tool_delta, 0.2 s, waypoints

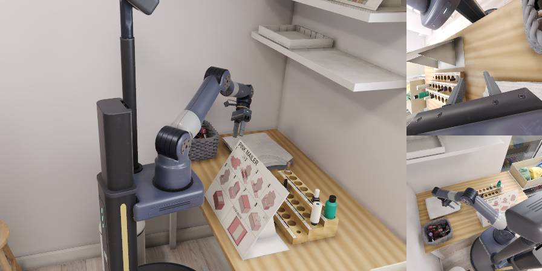R 207 850 1782, -15 77 -62, -45 51 73, 44. Base. Camera 1034, 2 44 90, 100 -4 0

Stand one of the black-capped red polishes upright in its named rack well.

R508512494500498482500 B500500500
